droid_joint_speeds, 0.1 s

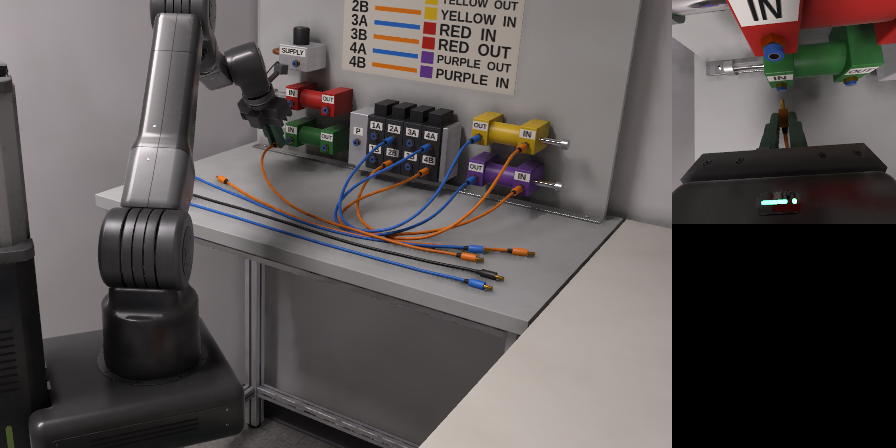R joints -64 51 58 -21 46 42, 483 608 66, 42 28 -87, 55 -83 0, 12. Torso joints 366. Base. Camera -150 -1106 565, 39 85 -36, 91 -41 4

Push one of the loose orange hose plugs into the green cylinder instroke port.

[0.01, 0.05, -0.10, 0.03, 0.05, -0.04, 1.00, 0.000, 0.000, 0.000, 0.00]
